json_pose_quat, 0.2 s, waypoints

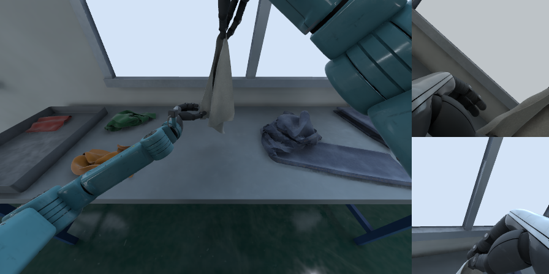R 680 -52 443, 46 16 -87, 69 -68 24, 0, tips 15 43 125, 22 49 125, 5 48 124. L 668 26 207, 54 -83 -9, -84 -55 0, 42, tips 15 -19 124, 21 -76 125, 4 -76 125. Base. Head 0 40. Camera 198 0 467, 77 0 -64, 0 -100 0
{"right": {"position": [0.680, -0.052, 0.443], "rotation": [0.025, 0.883, 0.396, 0.252], "gripper": 0.000, "thumb": [0.015, 0.043, 0.125], "index": [0.022, 0.049, 0.125], "middle": [0.005, 0.048, 0.124]}, "left": {"position": [0.668, 0.026, 0.207], "rotation": [0.322, 0.648, -0.352, 0.594], "gripper": 0.042, "thumb": [0.015, -0.019, 0.124], "index": [0.021, -0.076, 0.125], "middle": [0.004, -0.076, 0.125]}, "base": [0.000, 0.000, 0.000], "head": [0.000, 0.699]}

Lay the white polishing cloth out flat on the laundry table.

{"right": {"position": [0.680, -0.052, 0.444], "rotation": [0.025, 0.883, 0.396, 0.251], "thumb": [0.019, 0.073, 0.110], "index": [0.019, 0.029, 0.116], "middle": [0.005, 0.041, 0.120]}, "left": {"position": [0.669, 0.026, 0.204], "rotation": [0.347, 0.632, -0.380, 0.579], "thumb": [0.015, -0.018, 0.124], "index": [0.021, -0.074, 0.125]}, "head": [0.010, 0.699]}
